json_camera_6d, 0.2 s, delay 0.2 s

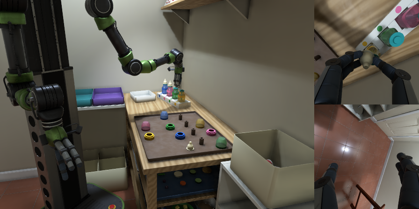R -268 201 654, 46 86 -24, 50 -47 -73, 126, tips 0 -75 146, 12 74 147, -12 74 147. L 158 -148 1603, -1 95 32, 39 -29 87, 20, tips 0 20 145, 12 -17 147, -12 -17 147. Base. Camera 1350, 0 -95 -32
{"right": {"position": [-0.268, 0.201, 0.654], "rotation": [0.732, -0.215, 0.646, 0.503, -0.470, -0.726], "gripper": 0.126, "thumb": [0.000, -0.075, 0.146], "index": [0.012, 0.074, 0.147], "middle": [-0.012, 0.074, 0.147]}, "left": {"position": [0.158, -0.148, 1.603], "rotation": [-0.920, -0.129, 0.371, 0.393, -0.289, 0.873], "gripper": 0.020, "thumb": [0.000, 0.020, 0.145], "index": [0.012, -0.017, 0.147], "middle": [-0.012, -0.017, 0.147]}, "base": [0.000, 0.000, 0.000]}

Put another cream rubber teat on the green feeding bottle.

{"right": {"position": [-0.268, 0.201, 0.654], "rotation": [0.732, -0.215, 0.646, 0.503, -0.470, -0.726], "gripper": 0.126, "thumb": [0.000, -0.075, 0.146], "index": [0.012, 0.074, 0.147], "middle": [-0.012, 0.074, 0.147]}, "left": {"position": [0.150, -0.168, 1.686], "rotation": [-0.948, -0.104, 0.302, 0.319, -0.307, 0.897], "gripper": 0.005, "thumb": [0.000, 0.012, 0.142], "index": [0.012, -0.010, 0.145], "middle": [-0.012, -0.010, 0.145]}, "base": [0.000, 0.000, 0.000]}
